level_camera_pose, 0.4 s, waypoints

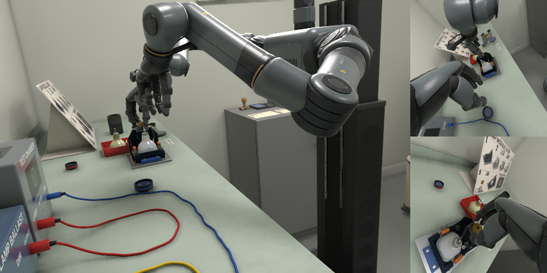R -233 202 1003, 0 100 0, -76 0 65, 32, tips 17 22 123, 26 71 124, 6 71 124, -13 40 66. L -124 129 774, 0 100 0, 57 0 -82, 31, tips 16 -23 124, 26 -70 125, 6 -71 125, -13 -41 66. Base. Camera 322, -3 26 96, 99 10 0
R442551501500600500424500565032t500500500i500500500m500500500r500500500 L469532443500600500557500418031t500500500i500500500m500500500r500500500 B500500500

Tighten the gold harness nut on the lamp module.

R442550501501600500403501477032 L469532444500600500557500418031
